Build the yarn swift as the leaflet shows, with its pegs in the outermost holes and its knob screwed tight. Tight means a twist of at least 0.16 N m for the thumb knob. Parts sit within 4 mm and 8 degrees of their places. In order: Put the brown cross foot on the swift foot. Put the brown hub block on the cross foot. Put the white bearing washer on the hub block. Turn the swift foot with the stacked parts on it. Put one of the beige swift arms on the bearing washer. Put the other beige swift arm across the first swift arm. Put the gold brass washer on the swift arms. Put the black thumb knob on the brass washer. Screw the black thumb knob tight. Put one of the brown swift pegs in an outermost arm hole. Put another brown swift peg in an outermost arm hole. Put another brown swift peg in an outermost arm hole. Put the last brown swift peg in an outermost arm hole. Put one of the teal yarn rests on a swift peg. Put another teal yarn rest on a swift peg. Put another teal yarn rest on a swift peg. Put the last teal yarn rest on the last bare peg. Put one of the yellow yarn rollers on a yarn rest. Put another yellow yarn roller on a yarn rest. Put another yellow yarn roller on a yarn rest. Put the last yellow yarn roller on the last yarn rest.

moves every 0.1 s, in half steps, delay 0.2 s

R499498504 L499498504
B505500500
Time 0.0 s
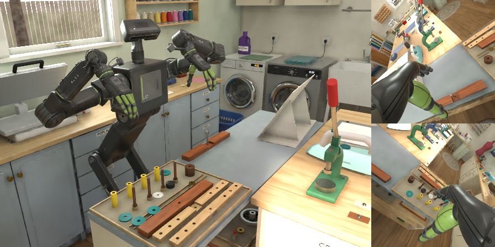C521 R439599540500600500582500443096t515488623i521606624m504606625r487607622l472604602e365602548 L514589592500600500418499557096t515512623i521394624m504394625r487393622l472396602e537566664

B516500500
B529500500
B536500500
B535500500
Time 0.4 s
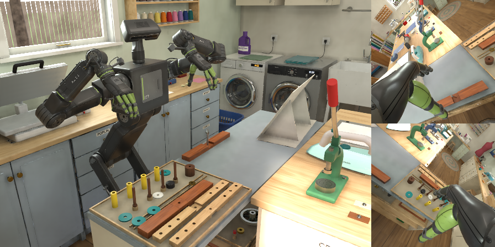C521 R441598539500600500582500443096t515488623i521606624m504606625r487607622l472604602e367603547 L516588591500600500418500557096t515512623i521394624m504394625r487393622l472396602e540566663

R504498499 B525500500
B511500500
L482490515
hold
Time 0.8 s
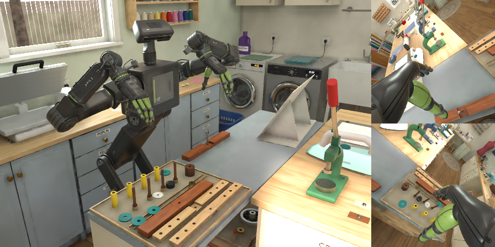C521 R456600529499600501582502443096t515488623i521606624m504606625r487607622l472604602e379602539 L530590580499600501418498557096t515512623i521394624m504394625r487393622l472396602e551566655

hold
hold
hold
hold
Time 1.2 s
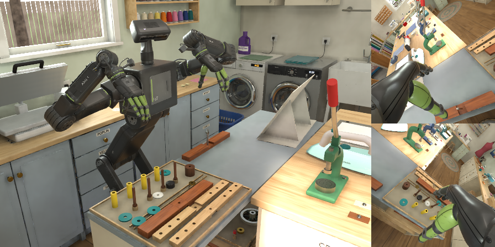C521 R452599531500600500582500443096t515488623i521606624m504606625r487607622l472604602e379603539 L526588583500600500418500557096t515512623i521394624m504394625r487393622l472396602e551565655

hold
hold
hold
R504500497t500506501i500494501m500493500r500493500l500495503 L501502506t500494501i500506501m500507500r500507500l500505503
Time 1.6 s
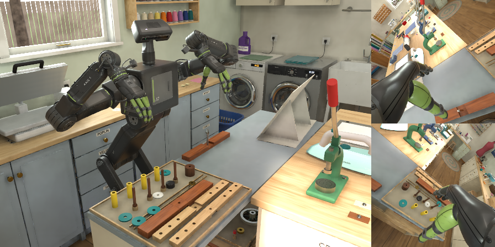C521 R454599530500600501582501443096t515488623i521606624m504606625r487607622l472604602e379602538 L528589582499600501418499557096t515512623i521394624m504394625r487393622l472396602e552566654

R508504489t500511501i500488501m500488500r500488500l500491505 L505510509t500489501i500512501m500512500r500512500l500509505e504494512
R513508480t500512501i500486501m500488500r500488500l501491504 L506516515t500488501i500514501m500512500r500512500l500509504e505486521
R516510471500502500500t500513500i500489500m500488500r500488500l501490504 L505520519t500487500i500511500m500512500r500512500l501510504e508484527
R521512462t500512500i500489500m500488500r500488500l500492503 L506528525500502500500t500494501i500502500m500502500r500506500l501505502e511488531
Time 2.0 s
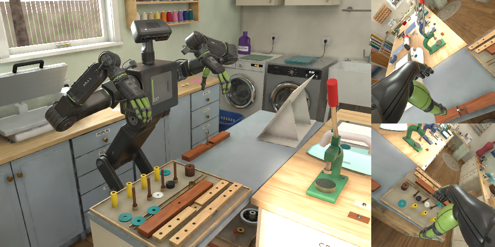C521 R454600528500600501582501443085t515496624i521596626m504597625r488597622l472598606e379602538 L528591583500600501418499557085t515504624i521404626m504403625r488402622l472402606e552565656

R523516454t500504500i500501500m500497500r500494500l500493502 L507534529t501480500i500509500m500506500r500505500l500504502e514490536
R526520447498502500500t500512500i500494500m500497500r500494500l500493501 L509540533t500493500i500503500m500502500r500503500e514496536
R528520443t500504500i500496500m500495500l500496500 L509540535500502500500t501479498i500511500m500507500
R529522441498502498500i500497500m500495500 L509540535t499508500i500498500m500502500r500501500
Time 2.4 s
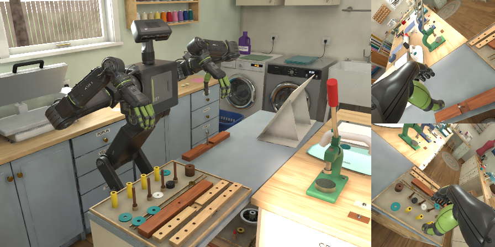C521 R459604519499600501582501442064t515508624i521588626m504587625r488586622l472587609e380601538 L530598588500600500418500558060t516487625i521414626m504411625r488411622l472409609e555563663

R529520441498502498500t500505500i500498500m500498500 L509542533t499510500
R529520441500502500500t501520497i500490499m500496499 L509542531500502500500m500499500
R529520441500504498500t500505500i500497500m500498500 L507540531e514518526
R530522443t500493500i500501500m500499500 L507540531
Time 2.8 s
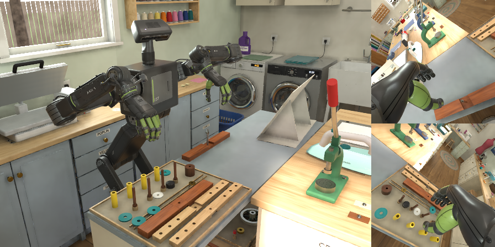C521 R466609505499600501581501441052t515515624i521582626m504582625r488582622l472584609e382596536 L532607595500600500419500558061t515490625i521414626m504414625r488413622l472410609e559567670

R530520445498502498500m500501500 L509540531500502500500
R530518445m500501500 L511542531
R530518445498502500500i500501500 L511542533
R530518443 L509542533
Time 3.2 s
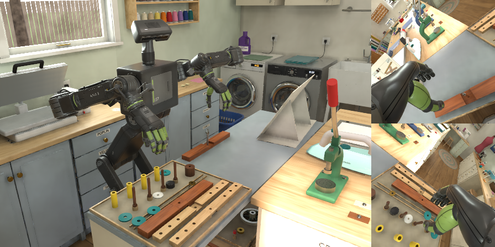C521 R473614491499600501580501440051t515514624i521581626m504581625r488582622l472584609e386589534 L534617601500600500420500560065t514493625i521413626m504414625r488413622l472410609e562572676

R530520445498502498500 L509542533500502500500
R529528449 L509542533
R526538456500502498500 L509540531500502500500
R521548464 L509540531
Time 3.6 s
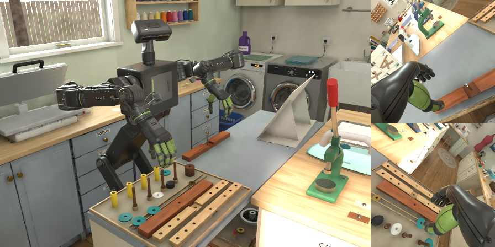C521 R479620478499600500579501439053t515513624i521581626m504581625r488582622l472584609e394581531 L537627608500600501420500560065t514493625i521413626m504414625r488413622l472410609e565578683

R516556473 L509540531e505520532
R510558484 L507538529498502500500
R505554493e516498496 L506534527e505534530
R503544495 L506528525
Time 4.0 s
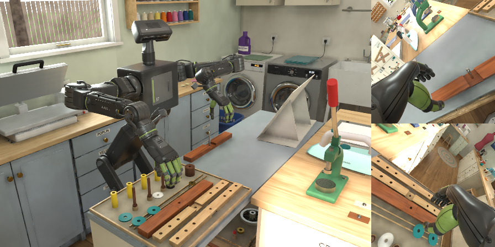C521 R483630471499600501579501438053t515513624i521581626m504581625r488582622l472584609e402579528 L538635614500600501421500561065t514493625i521413626m504414625r488413622l472410609e566583690

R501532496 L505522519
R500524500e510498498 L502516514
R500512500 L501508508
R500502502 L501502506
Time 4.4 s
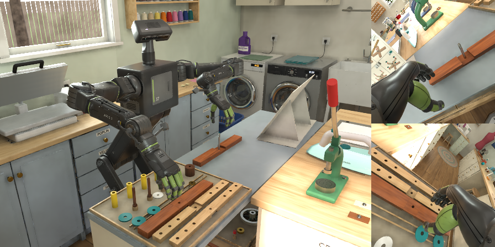C521 R484641469500600501579501438053t515513624i521581626m504581625r488582622l472584609e405579527 L540642619500600500421500562065t514493625i521413626m504414625r488413622l472410609e567589696

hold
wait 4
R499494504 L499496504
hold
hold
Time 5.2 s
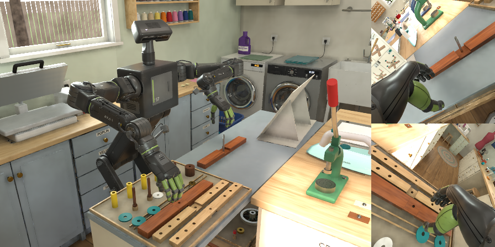C521 R484643468500600500579500438053t515513624i521581626m504581625r488582622l472584609e406579527 L540643619500600500421500562065t514493625i521413626m504414625r488413622l472410609e567590697

hold
L504500499
L509500495
L515500490500502500500
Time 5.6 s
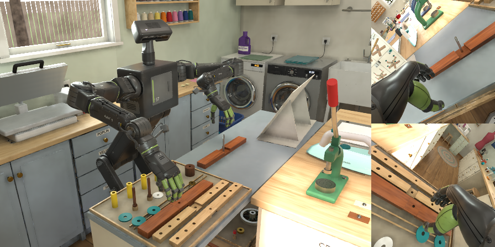C521 R484642469500600500579500438053t515513624i521581626m504581625r488582622l472584609e405579527 L540643619500600500421500562065t514493625i521413626m504414625r488413622l472410609e567590697

L520500483
L525502478
L530502473
L534502469
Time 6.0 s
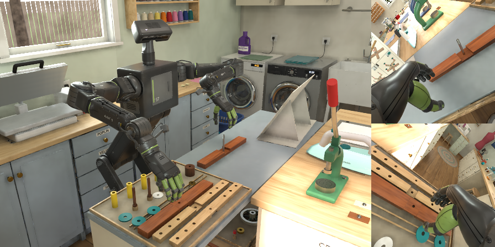C521 R484642469500600500579500438053t515513624i521581626m504581625r488582622l472584609e405579527 L544644616500600500422500562065t514493625i521413626m504414625r488413622l472410609e567591697

L533504467500502500500
L533508467e501500482
Re502496500 L532512469
R501496504 L528524471
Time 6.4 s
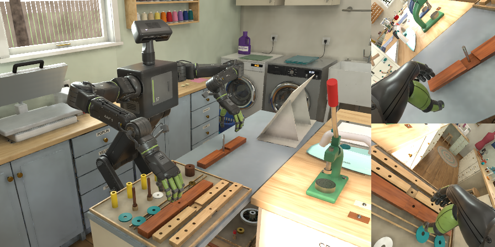C521 R484642469500600500579500438053t515513624i521581626m504581625r488582622l472584609e405579527 L551645608499600501423499563065t514493625i521413626m504414625r488413622l472410609e567592694

L519536479e499518482
L511534490
L502538500
L501534504
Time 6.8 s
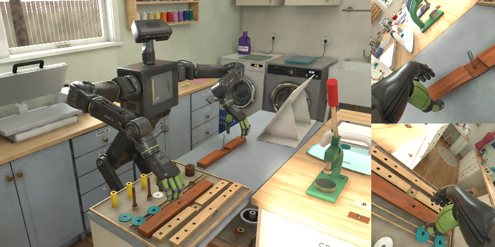C521 R484642469500600500579500438053t515513624i521581626m504581625r488582622l472584609e405578527 L557651602499600501423499563065t514493625i521413626m504414625r488413622l472410609e567594690

L501526504
L500516502
L498508502
L498502502
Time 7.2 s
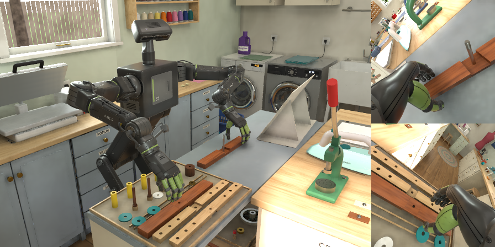C521 R484642469500600500579500438053t515513624i521581626m504581625r488582622l472584609e405578527 L557658602499600500423499563065t514493625i521413626m504414625r488413622l472410609e567598689

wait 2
Lt501496500i500504500m500505500r500505500l500504500
L500500502
Lt500496500i500504500m500505500r500505500l500504500
L500500502t500496500i500504500m500505500r500505500l500504500
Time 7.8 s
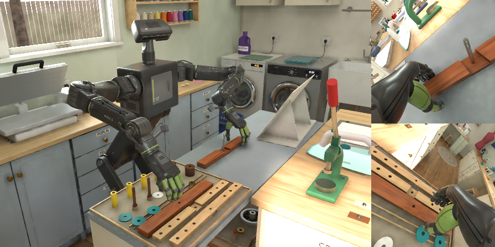C521 R484642469500600500579500438053t515513624i521581626m504581625r488582622l472584609e405578527 L557659602499600500422499563063t515493625i521414626m504415625r488414622l472412610e567599689

Li500504500m500505500r500505500l500505500
Lt500496500i500505500m500501500r500505500
Lt500496500i500505500m500499500r500505500l500504500
Lt500496500i500506500m500498500r500505500l500504500
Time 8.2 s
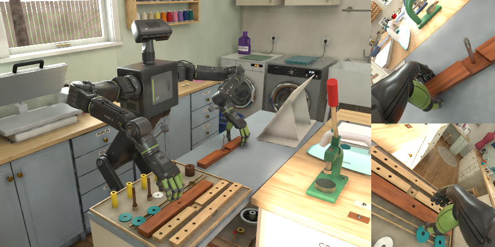C521 R484642469500600500579500438053t515513624i521581626m504581625r488582622l472584609e405578527 L557659602500600500422499563052t515487625i521420626m504421625r488421622l472418609e567599689

Lt500496500i500506500r500505500l500504500
Lt500495500i500506500r500505500l500504500
Lt500500499i500502500m500501500r500503500l500504500
Lt501483497i500509498m500505499
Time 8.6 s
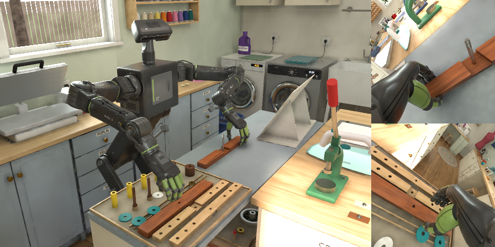C521 R484642469500600500579500438053t515513624i521581626m504581625r488582622l472584609e405578527 L557660602500600500422499563046t515483625i521426626m504420625r488427622l472423609e567599689

Lt503466490i499518495m500510498r500504499
Lt504455483i499524492m500512497r500506498
Lr500507498
Lt505456483i500528491m500510498r501508498l500503500
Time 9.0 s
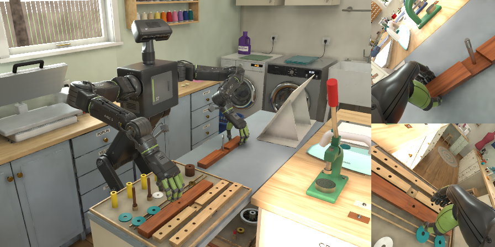C521 R484642469500600500579500438053t515513624i521581626m504581625r488582622l472584609e405578527 L557660602500600500423499563040t515481624i521427626m504425625r487427622l472427609e567599689

hold
Lt505457482
L500494502
L500490502
L502484500500502498500
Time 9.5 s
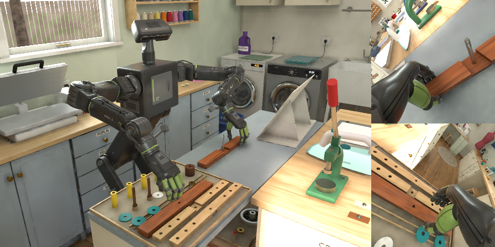C521 R484642469500600500579500438053t515513624i521581626m504581625r488582622l472584609e405578527 L557660602499600500423499563038t516479624i522427626m504427625r488427622l472430609e567599689

L503482495500506500500
L506486489500510500500
L508492487498512500500
L510496484498514500500
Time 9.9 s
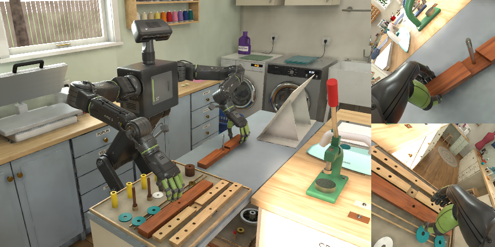C521 R484642469500600500579500438053t515513624i521581626m504581625r488582622l472584609e405578527 L558657601500600501425499566038t516479624i522427626m504427625r488427622l472430609e567598689

L512496484500516500500
L511496482500516500500
L511498482498516500500e499492492
Re502500500 L511498482498516500500t501457482i498529490
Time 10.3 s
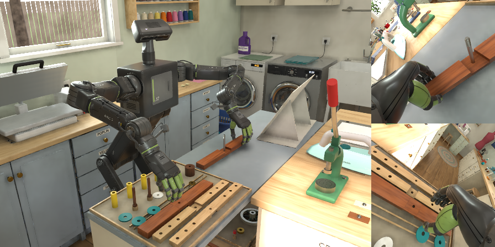C521 R484642469500600500579500438053t515513624i521581626m504581625r488582622l472584609e405578527 L560657597500600501431499573038t517479624i522427626m504427625r488428621l472430609e567598688

L511496482498516500500
L509498482500518500500
L511492480498518500500
L512498484500516500500
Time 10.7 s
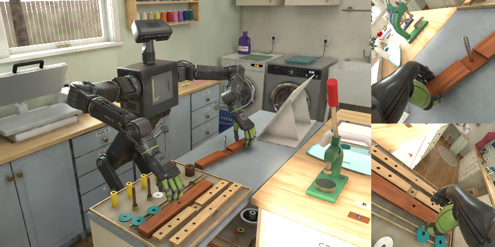C521 R484642469500600501579501438053t515513624i521581626m504581625r488582622l472584609e405578527 L563657592500600501442499582037t518479624i520426626m504427625r488429621l472430609e567598687

L512498484500516500500e500490488
Re504500499 L512496484498516500500t499457482m501509497
L512494484498516500500
L513494482498516500500
